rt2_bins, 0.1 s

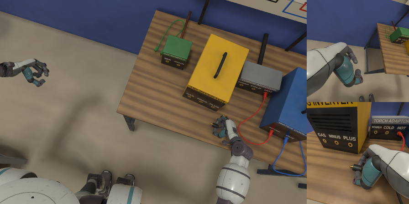R 490 -609 0, 14 51 -85, 97 -26 1, 9, tips 25 36 133, 27 75 136, 9 54 80. L 541 320 268, -28 -61 -74, -91 -7 40, 13, tips 24 -35 133, 26 -82 135, 9 -55 93. Base. Camera 195 -239 1381, 27 1 -96, 14 -99 3

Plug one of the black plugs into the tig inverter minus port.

0 128 128 128 128 128 128 255 128 128 128 128 128 128 128 128 128 128 128 128 128 128 128 227 128 128 128 128 128 128 128 128 128 128 128 128
